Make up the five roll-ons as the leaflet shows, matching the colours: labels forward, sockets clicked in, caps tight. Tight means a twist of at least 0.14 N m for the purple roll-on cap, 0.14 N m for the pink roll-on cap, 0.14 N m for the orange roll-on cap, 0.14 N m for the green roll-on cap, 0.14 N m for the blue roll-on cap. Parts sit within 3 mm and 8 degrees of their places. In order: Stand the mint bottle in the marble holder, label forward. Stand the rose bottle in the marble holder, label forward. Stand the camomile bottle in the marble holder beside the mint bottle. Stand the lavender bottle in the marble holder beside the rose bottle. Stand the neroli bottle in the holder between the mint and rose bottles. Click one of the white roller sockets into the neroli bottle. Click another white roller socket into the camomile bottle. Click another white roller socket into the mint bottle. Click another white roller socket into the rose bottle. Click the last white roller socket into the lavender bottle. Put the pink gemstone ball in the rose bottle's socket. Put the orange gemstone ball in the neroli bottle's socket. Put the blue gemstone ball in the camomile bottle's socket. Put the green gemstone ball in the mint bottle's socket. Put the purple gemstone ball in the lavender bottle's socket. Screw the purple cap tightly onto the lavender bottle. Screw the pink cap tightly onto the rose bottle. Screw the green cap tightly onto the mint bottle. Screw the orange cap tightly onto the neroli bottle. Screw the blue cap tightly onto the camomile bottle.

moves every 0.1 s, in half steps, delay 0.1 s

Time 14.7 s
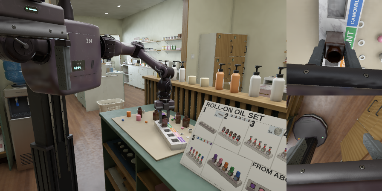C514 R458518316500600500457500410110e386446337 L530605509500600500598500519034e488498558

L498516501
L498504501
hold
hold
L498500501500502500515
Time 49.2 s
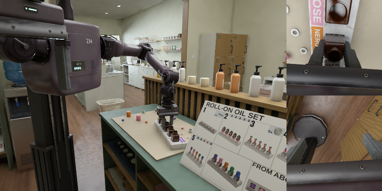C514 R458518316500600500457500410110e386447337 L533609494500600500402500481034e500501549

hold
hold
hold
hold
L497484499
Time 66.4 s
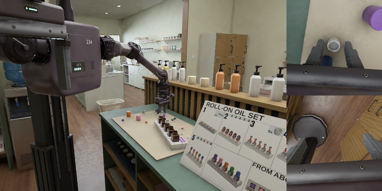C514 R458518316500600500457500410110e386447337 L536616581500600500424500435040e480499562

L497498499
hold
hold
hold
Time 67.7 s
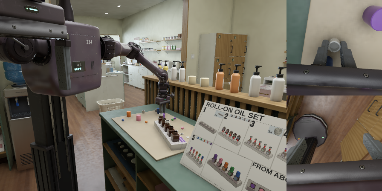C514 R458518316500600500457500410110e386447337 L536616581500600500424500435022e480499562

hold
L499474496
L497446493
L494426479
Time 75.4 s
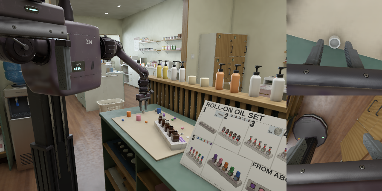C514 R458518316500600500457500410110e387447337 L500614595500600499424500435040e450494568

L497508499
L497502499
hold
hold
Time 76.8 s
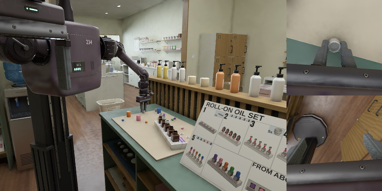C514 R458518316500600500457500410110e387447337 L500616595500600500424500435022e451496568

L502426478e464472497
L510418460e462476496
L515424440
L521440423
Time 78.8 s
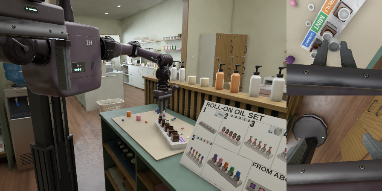C514 R458518316500600500457500410110e387447338 L528587503500600500424500435022e483498561

L527498405
L527500410
L518508431
L512512454
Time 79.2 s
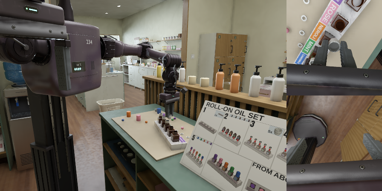C514 R458518316500600500457500410110e386447337 L535588483500600500424500435022e502500548

L505508479
L499502496
hold
hold
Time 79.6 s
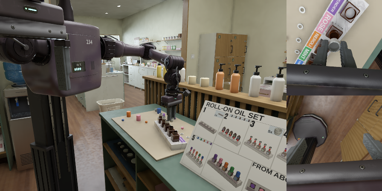C514 R458518316500600500457500410110e386447337 L536589479500600500424500435022e506501543

hold
hold
L500516500
L500530500
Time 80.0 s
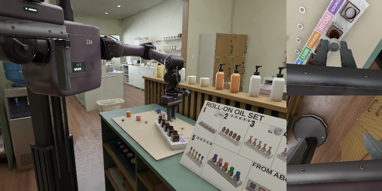C514 R458518316500600500457500410110e386447337 L536590479500600500424500435022e506501543

L498532501
L500524500
L498520501
L498516501
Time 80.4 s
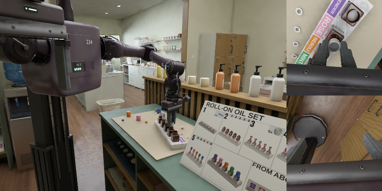C514 R458518316500600500457500410110e386447337 L536596478500600500424500435022e507503542

L498514501
L498514501
hold
hold
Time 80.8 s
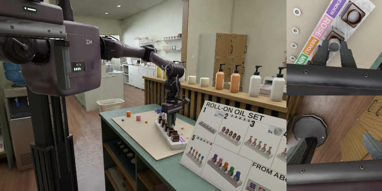C514 R458518316500600500457500410110e386447337 L536599479500600500424500435022e507504541

hold
L501508502500500500518
hold
L498508501
hold
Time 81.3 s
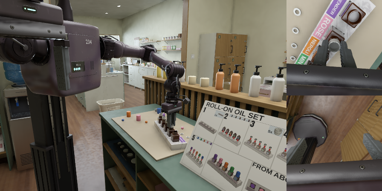C514 R458518316500600500457500410110e386447337 L536599479500600500424500435022e508504541

hold
hold
L497492503
L495468510
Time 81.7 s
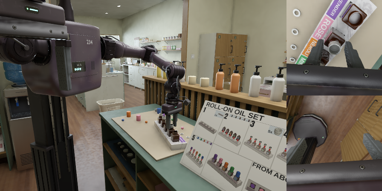C514 R458518316499600500457500410110e386447337 L537600478500600500424500435040e508505541

L495446521
L495444552
L492454583
L489474603
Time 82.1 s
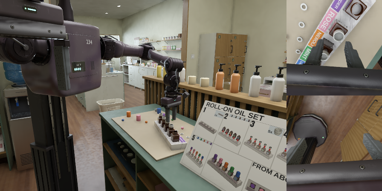C514 R458518316500600500457500410110e386447337 L536591484500600500424500435040e503501547

L488494610
L488508610
L489514608
L491516607
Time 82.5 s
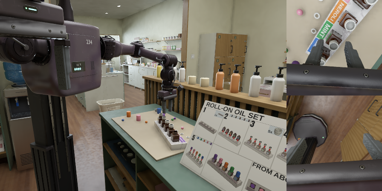C514 R458518316500600500457500410110e386447337 L534588505500600500424500435040e486498559

L489516608e443494525
L487516608
L489514608
L489514608
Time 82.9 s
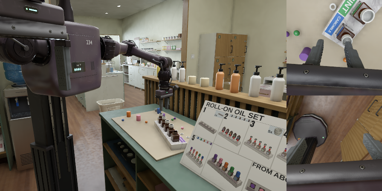C514 R458518316500600500457500410110e386447337 L532592529500600500424500435040e472495565

L489516608
L488516606e476498505
L488514606e483502505
L488514606
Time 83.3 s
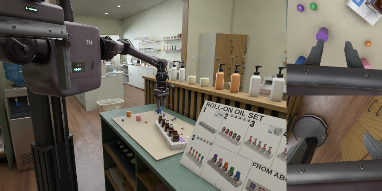C514 R458518316500600500457500410110e387447338 L530596553500600500424500435040e465493567

L487514608
L487516608
L490516605
L489518603e531514492
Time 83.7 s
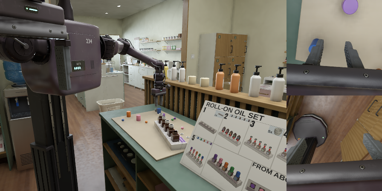C514 R458518316500600500457500410110e386446337 L528600581500600500424500435040e465493566

L490522599
L490524577
L494520550
L497512525
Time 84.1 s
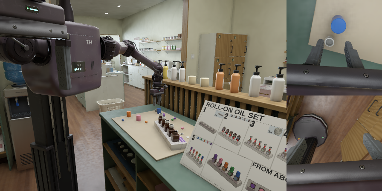C514 R458518316500600500457500410110e387447337 L526605602500600500424500435040e473496564

hold
hold
hold
hold
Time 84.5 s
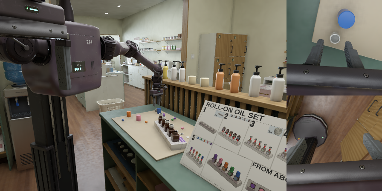C514 R458518316500600500457500410110e387447337 L526607605500600500424500435040e476497564

hold
L497514499
L496532500
L496536500
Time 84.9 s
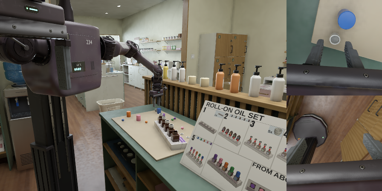C514 R458518316500600500457500410110e387447337 L526609605500600500424500435040e476497563

L497534499
L497522499
L497510499
hold
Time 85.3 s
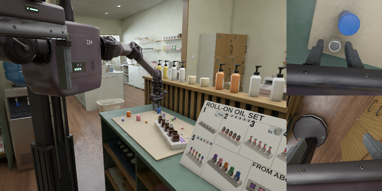C514 R458518316500600500457500410110e387447337 L526616605500600500424500435040e481499562

hold
L497498499500500500473
hold
hold
hold
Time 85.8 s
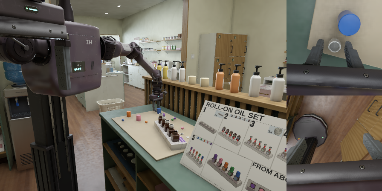C514 R458518316500600500457500410110e387447337 L526616605500600500424500435040e481500561

hold
L497496499
hold
hold
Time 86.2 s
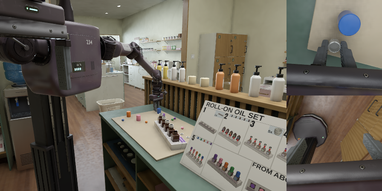C514 R458518316500600500457500410110e387447337 L526616605500600500424500435023e481499561

hold
hold
L499470496
L498440490
L497422471500502500500
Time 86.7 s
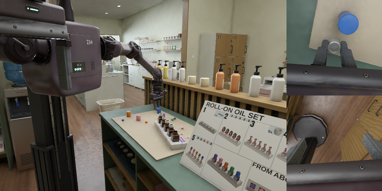C514 R458518316500600500457500410110e387447337 L526612604500600500424500435023e479499562

L500416451498504501500
L503424430498508501500
L506442412500510500500
L510462399500510500500
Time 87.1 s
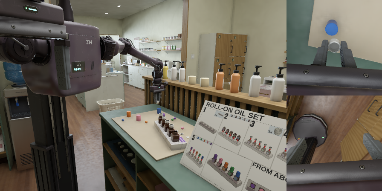C514 R458518316500600500457500410110e387447337 L527596592501600500422501438023e467492566

L510478395498512501500
L508488394498512501500
L507492392500510500500
L507492392500512500500
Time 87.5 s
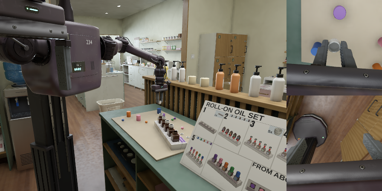C514 R458518316500600500457500410110e387447337 L529591569500600500416500445023e462490567

L508492394500512500500
L508494394498510501500
L509494391498512501500
L509494393500512500500
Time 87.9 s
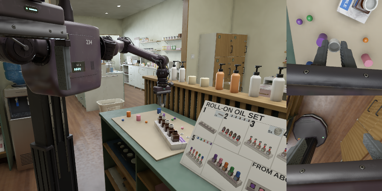C514 R458518316500600500457500410110e387447337 L531590545500600500412500452023e466491566

L508494394500510500500
L509492393500512500500
L509492393500512500500
L508492394500510500500
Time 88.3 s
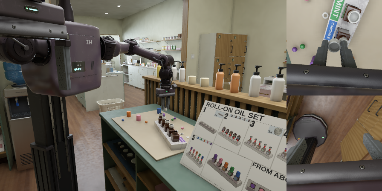C514 R458518316500600500457500410110e387447337 L534589521500600500408500461023e477494563

L508494394498512501500
L508494394498512501500
L509492393500512500500e578522448
L509494393500512500500e577518439
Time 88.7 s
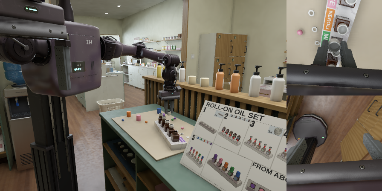C514 R458518316500600500457500410110e386447337 L536588500500600500405500468023e492500556

L509494393499510498500e574512432
L506498395500510500500e573500424
L506502401500512500500e566486422
L507508424499510498500e552484430
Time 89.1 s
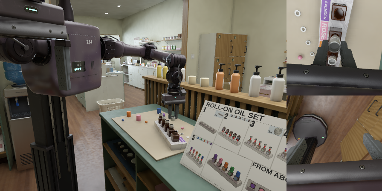C514 R458518316500600500457500410110e386447337 L538587473499600500403500477023e508502541

L504512449e532490451
L499508477e517498472
L499502496e506500489
Le501500497
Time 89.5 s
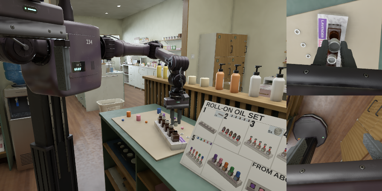C514 R458518316500600500457500410110e386447337 L539589463500600500402500481023e516499530

L499500503500502500500
hold
L498500501500500500500
L498502501
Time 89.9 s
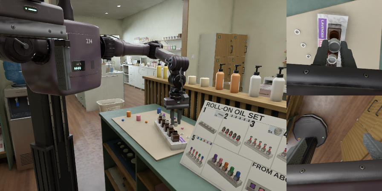C514 R458518316500600500457500410110e386446337 L539589463500600500402500481023e516499530

L498518501
L499536503
L499536503
L498528501
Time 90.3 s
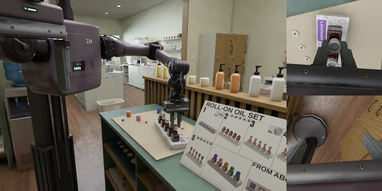C514 R458518316500600500457500410110e386446337 L539595464500600500402500481023e516501529

L498522501
L498518501
L498510501
hold
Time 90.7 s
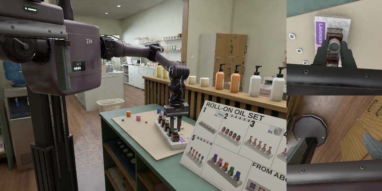C514 R458518316500600500457500410110e386446337 L539599463500600500402500481023e516503528

hold
hold
L498506501500500500517
hold
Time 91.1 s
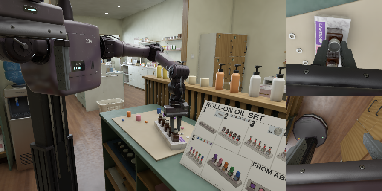C514 R458518316500600500457500410110e386446337 L539599463500600500402500481023e516503528

hold
hold
hold
hold
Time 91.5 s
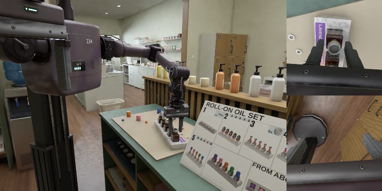C514 R458518316500600500457500410110e386446337 L539600463500600501402500481040e517504528

L498484505
L502462510
L509452529
L520458557
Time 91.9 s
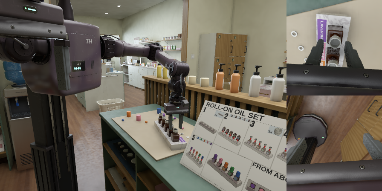C514 R458518316500600500457500410110e386446337 L540595465500600500402500481040e516502529

L529476579500500500494
L531500589
L532516591
L531526589500500500504
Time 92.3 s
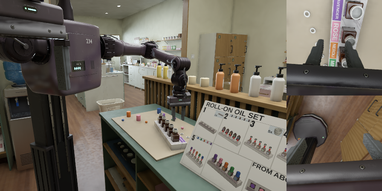C514 R458518316500600500457500410110e386446337 L545591480500600500402500481040e509499540

L532532586
L532534586500500500500
L529534585
L528536581
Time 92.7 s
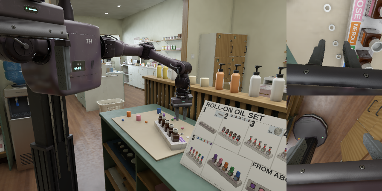C514 R458518316500600500457500410110e386446337 L554599502500600500402500481034e503500546

L523536568
L517532547
L508522525
L501508508
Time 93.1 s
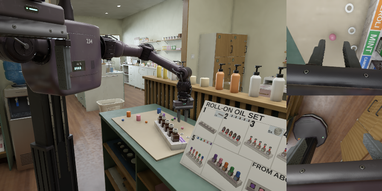C514 R458518316500600500457500410110e386446337 L559607515500600500402500481034e502502547

hold
hold
hold
hold
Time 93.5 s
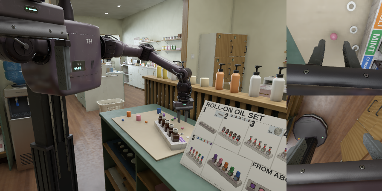C514 R458518316500600500457500410110e386446337 L559607515500600500402500481034e502502547

L500516500
L500536500e519504482
L500544500e522508479
L502538499e513516484
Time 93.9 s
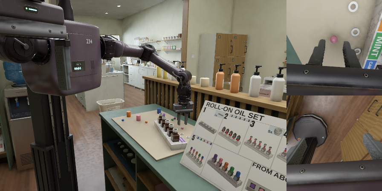C514 R458518316500600500457500410110e386447337 L559613515500600500402500481034e504503546

L496526501e507514491
L496510500e506504493
hold
hold
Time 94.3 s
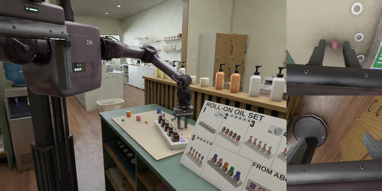C514 R458518316500600500457500410110e386447337 L559618515500600500402500481034e505505544

L498500501
L498500501500500500477
hold
hold
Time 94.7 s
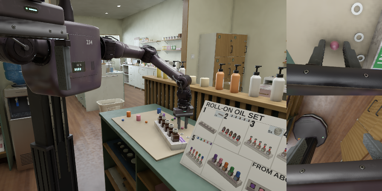C514 R458518316500600500457500410110e386447337 L559618515500600500402500481034e505505543

hold
hold
hold
hold
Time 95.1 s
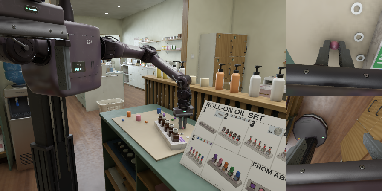C514 R458518316500600500457500410110e386447337 L559618515500600500402500481017e505505544

L500498500500500500493
L498498501500500500504
L497498499
hold
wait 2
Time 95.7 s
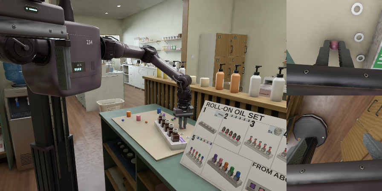C514 R458518316500600500457500410110e386447337 L559618515500600500402500481017e505505543

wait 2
L497472499
L493446494
L481432473
L466430451
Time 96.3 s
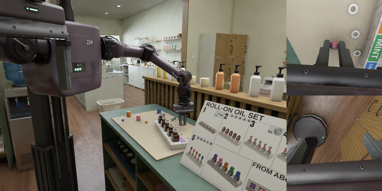C514 R458518316500600500457500410110e386447337 L559612514500600500402500481017e504503546

L456438433
L451450425
L449458421
L449460421
